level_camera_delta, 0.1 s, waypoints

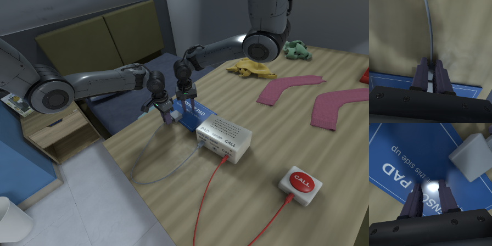R -60 540 653, 0 100 1, -100 0 -8, 32. L -165 536 575, 0 100 -1, -61 1 79, 15. Base. Camera 559, -11 70 71, 99 15 0

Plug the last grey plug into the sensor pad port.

R499501499501500501500 L499500499501500500485 B500500500
